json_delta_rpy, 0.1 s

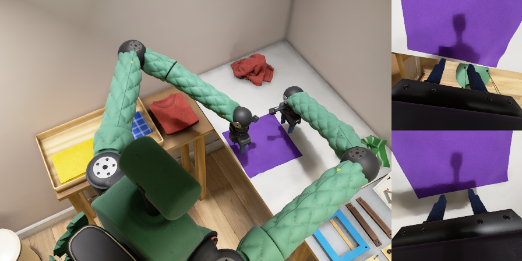R 872 41 72, -1 0 -100, 40 92 -1, 50. L 647 139 71, 0 0 -100, -40 -92 0, 50. Base. Camera -187 -426 1620, 41 40 -82, 67 -74 -4

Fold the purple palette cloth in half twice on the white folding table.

{"right": {"position": {"x": -0.2, "y": 0.4, "z": -13.2}}, "left": {"position": {"x": -2.6, "y": 0.4, "z": -14.0}}}
